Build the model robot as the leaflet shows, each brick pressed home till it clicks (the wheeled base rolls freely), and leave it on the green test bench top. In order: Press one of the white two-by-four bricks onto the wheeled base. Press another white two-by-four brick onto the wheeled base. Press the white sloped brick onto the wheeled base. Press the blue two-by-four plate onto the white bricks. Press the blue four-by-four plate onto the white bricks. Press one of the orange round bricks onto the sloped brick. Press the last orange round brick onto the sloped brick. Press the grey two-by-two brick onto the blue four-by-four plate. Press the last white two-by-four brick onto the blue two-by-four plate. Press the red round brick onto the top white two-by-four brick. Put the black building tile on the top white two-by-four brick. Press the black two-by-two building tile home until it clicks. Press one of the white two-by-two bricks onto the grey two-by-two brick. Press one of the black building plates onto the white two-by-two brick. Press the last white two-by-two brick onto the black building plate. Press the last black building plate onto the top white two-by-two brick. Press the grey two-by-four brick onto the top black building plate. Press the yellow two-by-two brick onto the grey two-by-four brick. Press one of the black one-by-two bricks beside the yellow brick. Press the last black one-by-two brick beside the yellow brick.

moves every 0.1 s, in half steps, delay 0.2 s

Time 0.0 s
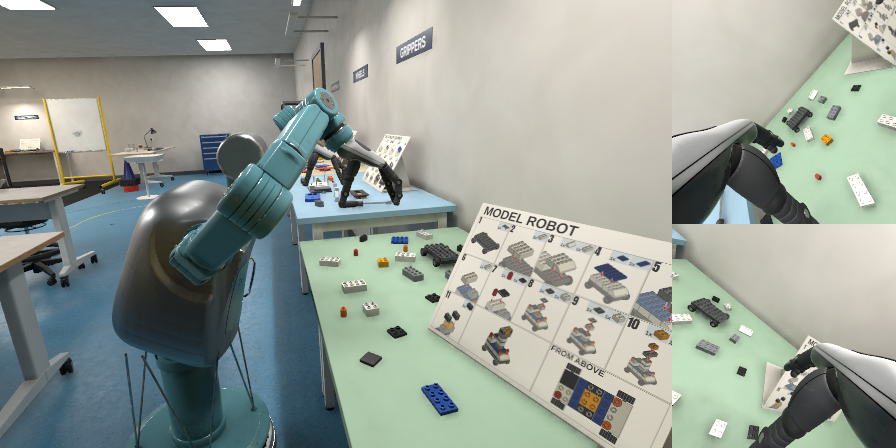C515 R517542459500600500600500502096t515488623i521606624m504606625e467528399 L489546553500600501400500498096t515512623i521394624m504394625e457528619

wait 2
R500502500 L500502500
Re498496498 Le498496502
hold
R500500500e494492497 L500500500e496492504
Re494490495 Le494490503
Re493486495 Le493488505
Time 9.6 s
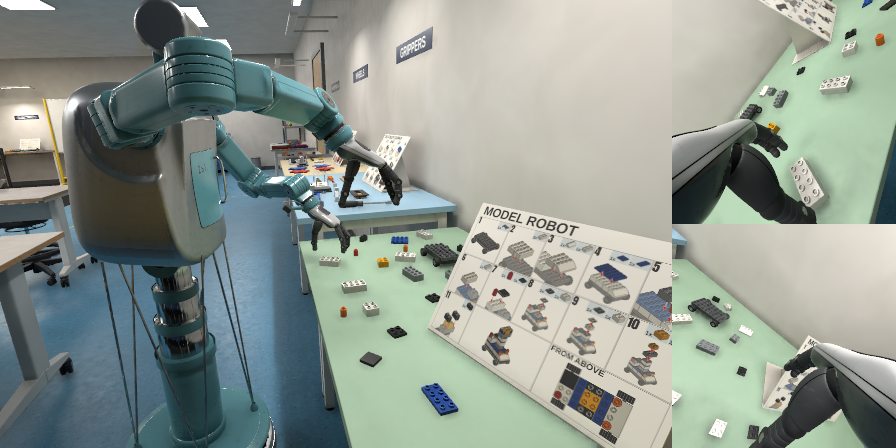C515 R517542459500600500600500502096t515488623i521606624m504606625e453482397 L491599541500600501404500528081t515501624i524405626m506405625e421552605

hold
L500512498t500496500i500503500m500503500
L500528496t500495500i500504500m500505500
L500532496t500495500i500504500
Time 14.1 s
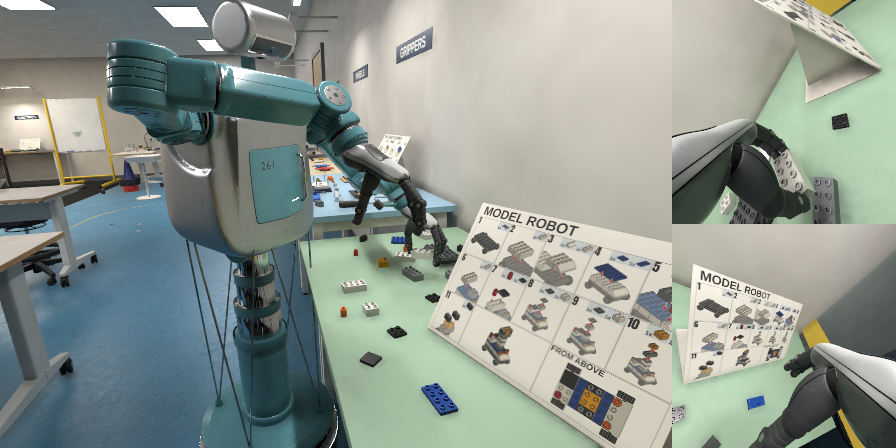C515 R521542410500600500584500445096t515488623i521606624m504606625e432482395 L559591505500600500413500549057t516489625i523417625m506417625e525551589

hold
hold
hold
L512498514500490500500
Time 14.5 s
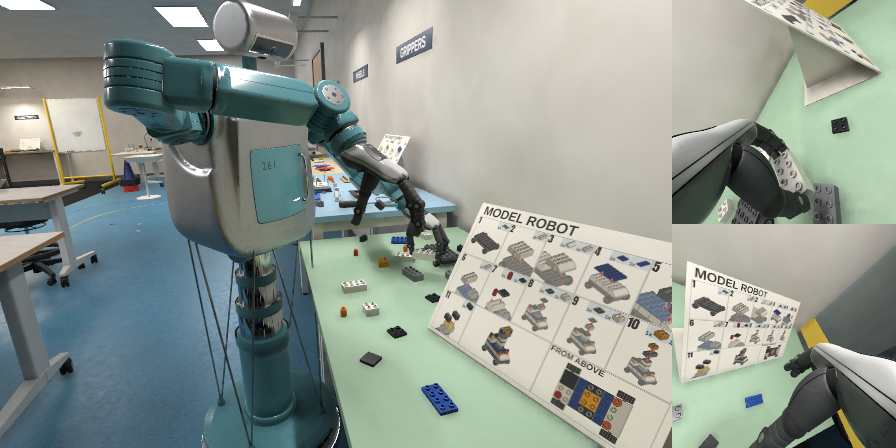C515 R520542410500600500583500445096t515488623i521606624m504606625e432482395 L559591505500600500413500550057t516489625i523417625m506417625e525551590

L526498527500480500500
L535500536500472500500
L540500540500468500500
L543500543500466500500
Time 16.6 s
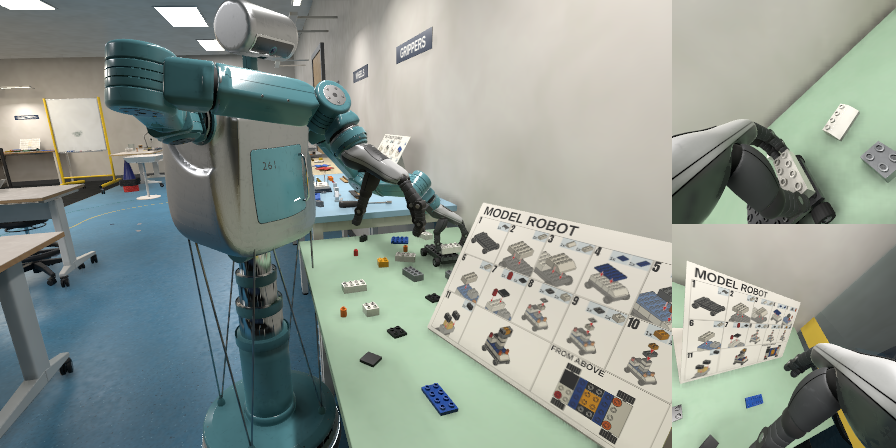C515 R520542410500600500583500445096t515488623i521606624m504606625e432482395 L583597530500600500402500482057t516489625i523417625m506417625e524551591

L500514500
L500514500
L500514500
L500520500
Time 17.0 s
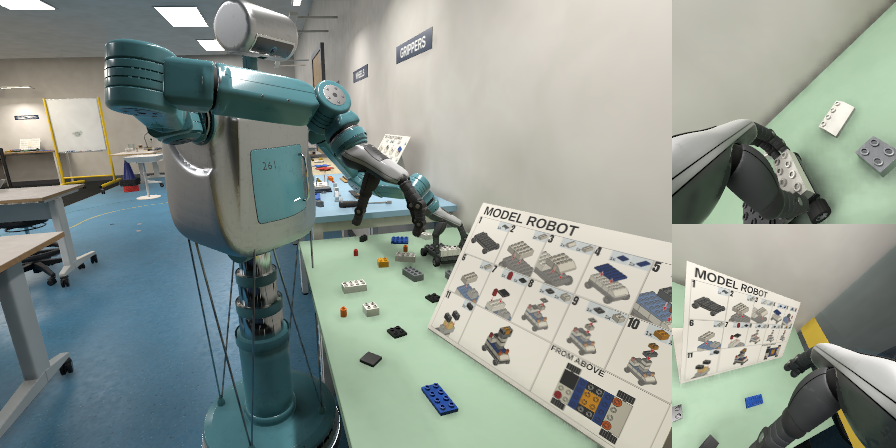C515 R520542410500600500583500445096t515488623i521606624m504606625e432482395 L583599530500600500402500483057t514489624i524417625m507417625e523552591

L498524501
L499526503
L497526504
L497526504
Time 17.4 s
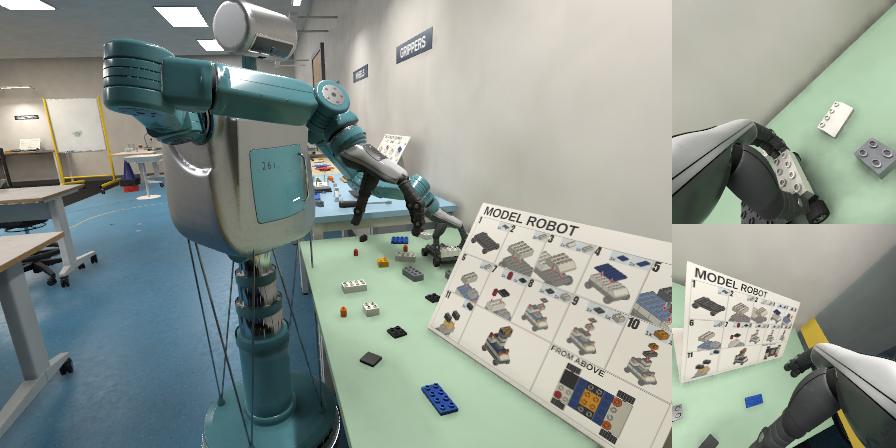C515 R520542410500600500583500445096t515488623i521606624m504606625e432482395 L583600529501600500402501482057t514490624i524418625m507417625e523552590

L497528504
L497528504
hold
L497530504
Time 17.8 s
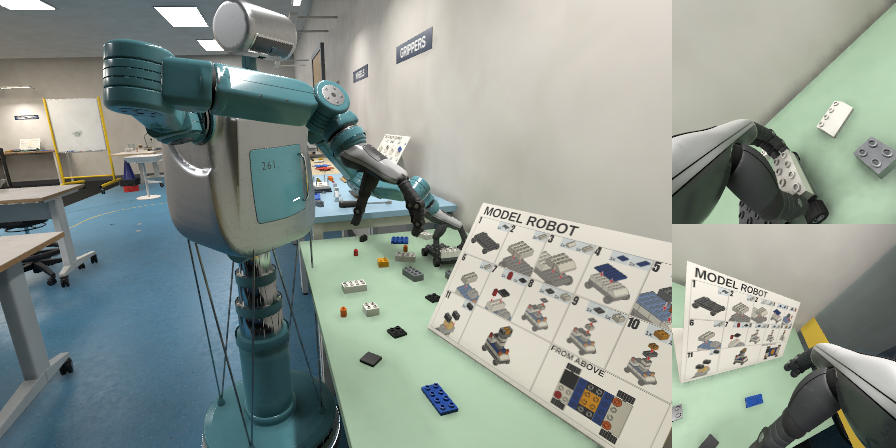C515 R520542410500600500583500445096t515488623i521606624m504606625e432482395 L583600529501600499402501483057t514490624i524418625m507418624e523552590

hold
L497528506
hold
hold
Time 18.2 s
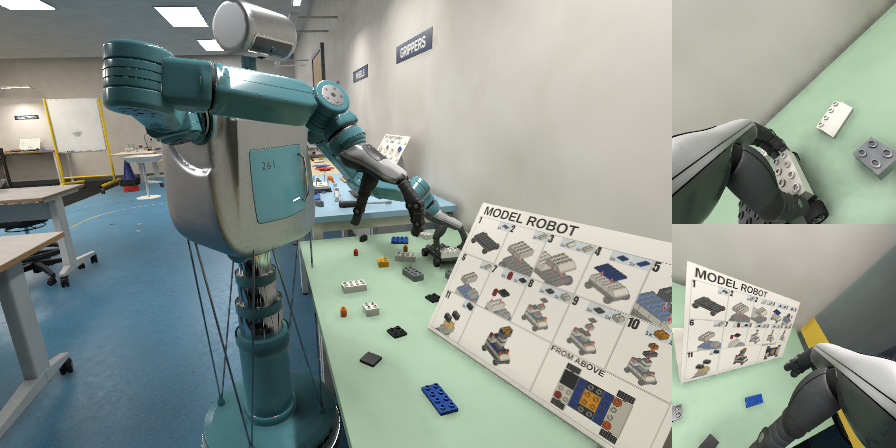C515 R520542410500600500583500445096t515488623i521606624m504606625e432482395 L583600529502600499402502483057t514490624i524419625m507418624e523552590

hold
L499508503501500502500t503465493i499515498m499516497
L496514505500500504500t501488500i500505500m500506500
L496514505t500501500i500499500m500501500
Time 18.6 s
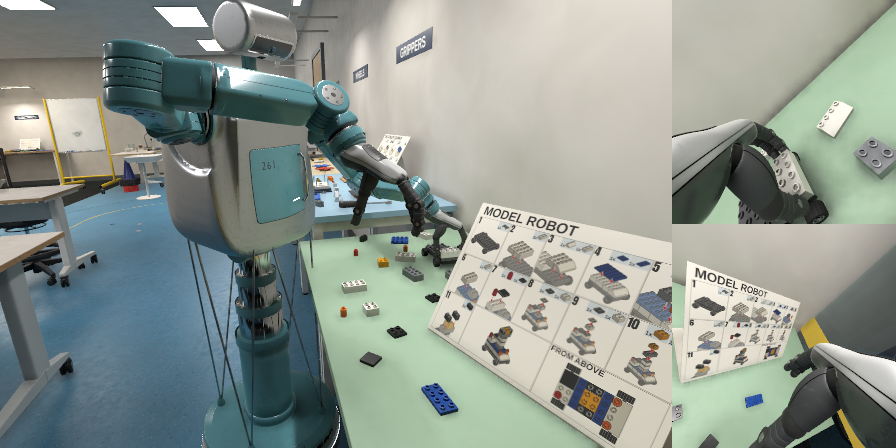C515 R520542410500600500583500445096t515488623i521606624m504606625e432482395 L583600529502600500402502482057t514490624i524419625m507418624e523552590

L496508505502500504500t500501500m500499500
Lt500502500i500499500m500499500
L497498499t500502500i500499500m500499500
L497482499t501506499i500495500m500495500
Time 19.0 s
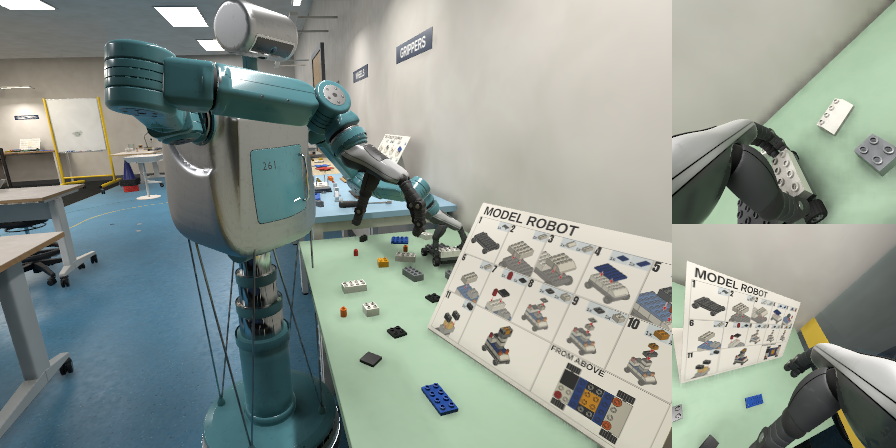C515 R520542410500600500583500445096t515488623i521606624m504606625e432482395 L583601530500600500402500483062t513493624i524416625m507416625e522552590

L500464500t501508499i500490500m500488500
L498458501500504500500t501509500i500489500m500488500
L489464506500510500500t501505500i500494500m500493500
L472474515500516500500t501501500m500500501
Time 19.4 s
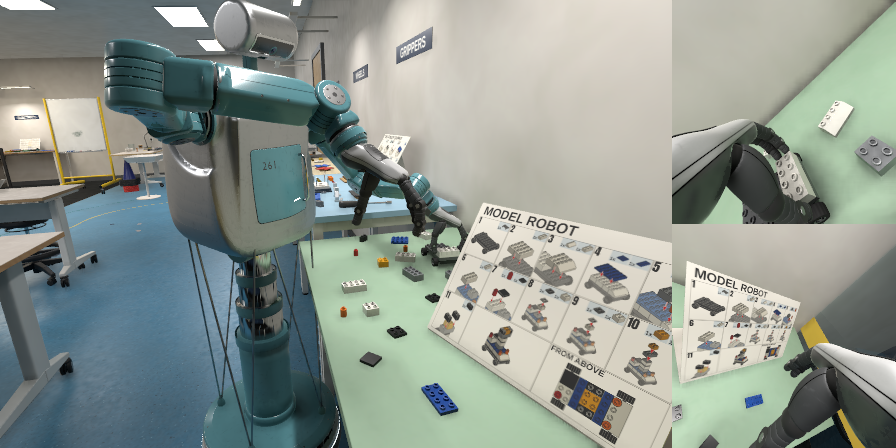C515 R520542410500600500583500445096t515488623i521606624m504606625e432482395 L583596530500600500401500483077t514499623i524409625m507407625e524551591

L451484524500520500500t500499500
L429492533500526500500
L417498540500530500500t500500501e473460589
L415506541501532502500
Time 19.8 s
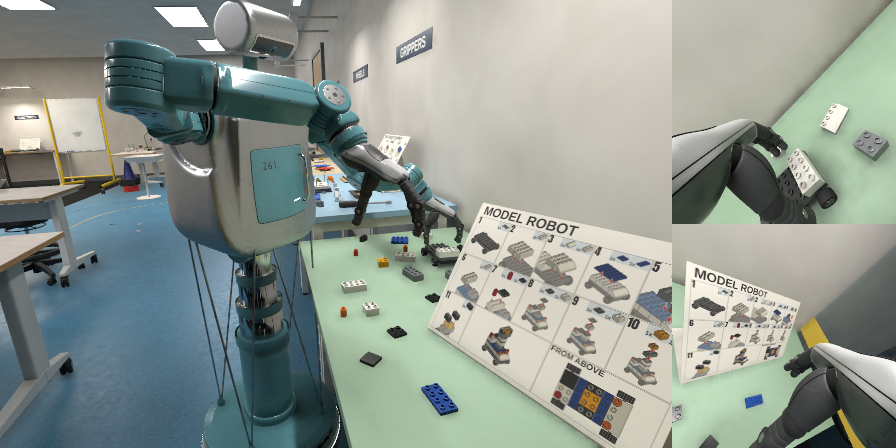C515 R520542410500600500583500445096t515488623i521606624m504606625e432482395 L575591534500600500400500496082t515502624i524405625m507405626e520547603

L419516539501532502500
L436530530501528502500
L454540520498522501500
L476542511498516501500
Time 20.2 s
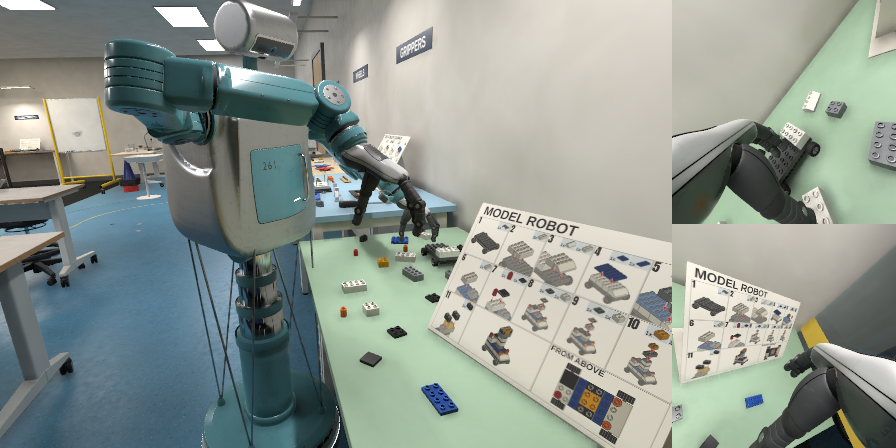C515 R520542410500600500583500445096t515488623i521606624m504606625e432482395 L557593542500600500402500519082t515502625i524405625m507405626e514537619

L491536505501510502500
L499520503
L500506500
hold
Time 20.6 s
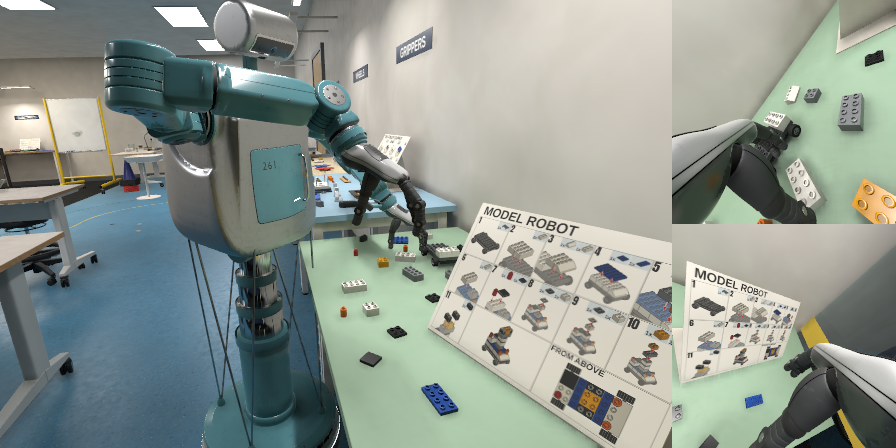C515 R520542410500600500583500445096t515488623i521606624m504606625e432482395 L552601544500600500404500529082t515502625i524405625m507405626e512536622

hold
L501514502t500498500i499504501m500502500
L499526503t500496500i499507501m500504500
L498530501499502498500i500506500m500504500
L498526501t500496500m500504500
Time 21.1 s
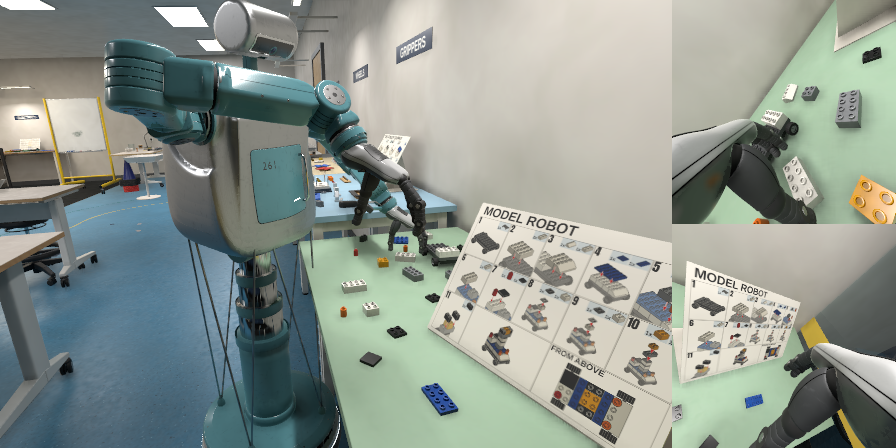C515 R520542410500600500583500445096t515488623i521606624m504606625e432482395 L552604544500600500404500529077t515500625i524408626m507407626e511538621

L500516500500500500500t500496500i500503500m500505500
Li500505500m500505500
Lt500497500i500505500m500505500
Lt500497500i500504500m500505500
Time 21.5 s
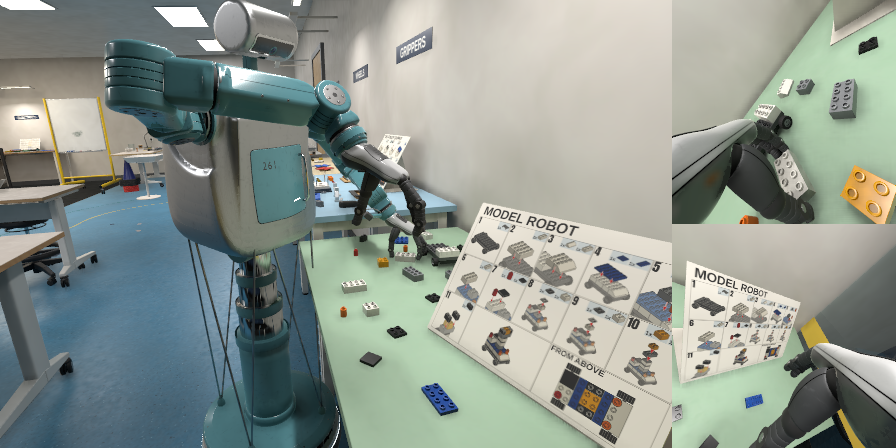C515 R520542410500600500583500445096t515488623i521606624m504606625e432482395 L552608544500600500404500529069t515496625i524413626m507412626e510539620

Lt500496500i500505500m500505500
Li500505500m500506500
L500496500t500501500i500500499m500501500
L500480500500496500500t501484499i499506499m500507498
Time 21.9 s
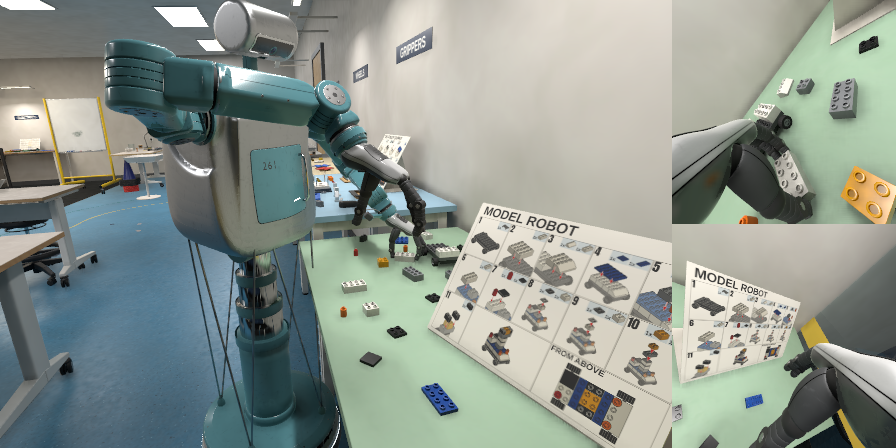C515 R520542410500600500583500445096t515488623i521606624m504606625e432482395 L552608544500600500404500529061t515494625i524418626m506417626e510539620

L502460499500492500500t502466495i499514498m499514496
L511442499500486500500t503455489i498521497m499520494e518486499
L523434497500480500500t503457490e525492491
L539440493500478500500t503455488i498524496m500523493
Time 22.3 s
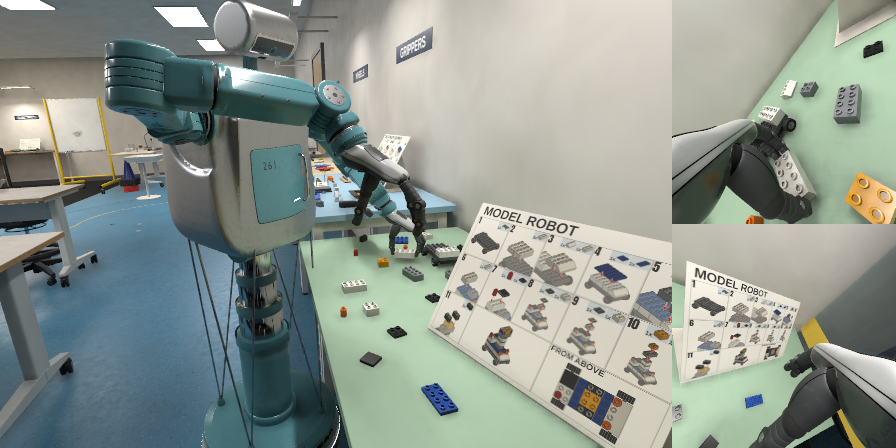C515 R520542410500600500583500445096t515488623i521606624m504606625e432482395 L553602544500600500403500525058t515492624i524419625m506419625e512537621

L555454489500478500500t503456488
L572472486500476500500
L585490484502474499500
L585500484502474499500
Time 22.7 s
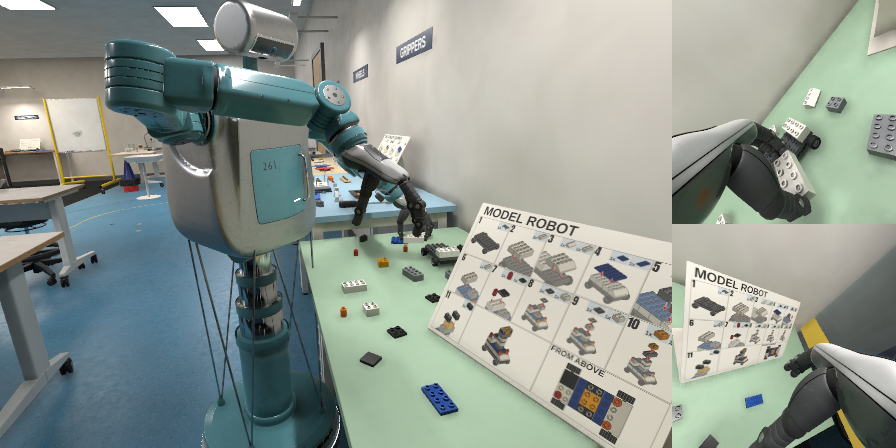C515 R520542410500600500583500445096t515488623i521606624m504606625e432482395 L562590542500600499400500509057t515491625i524419625m507419625e517540615

L575508487500476500500
L552518490500482500500
L531526495499488498500
L512530498
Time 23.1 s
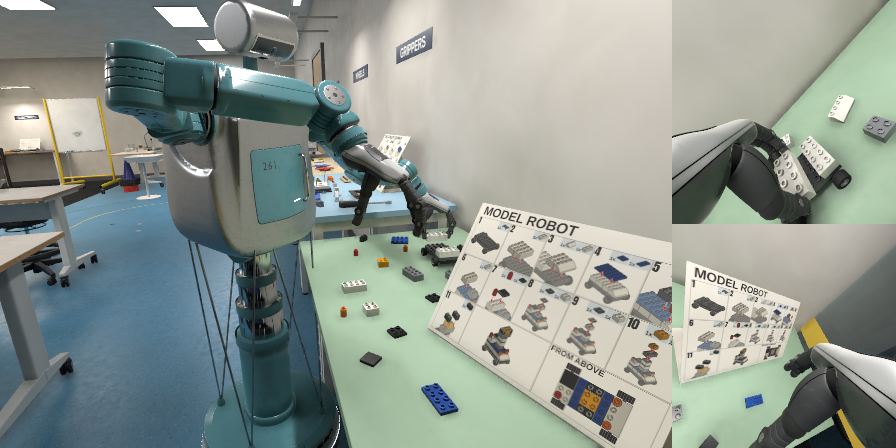C515 R520542410500600500583500445096t515488623i521606624m504606625e432482395 L579591540499600500400499491057t515491624i524419625m507419625e522546603

L503528501
L500518500502500499500
hold
hold
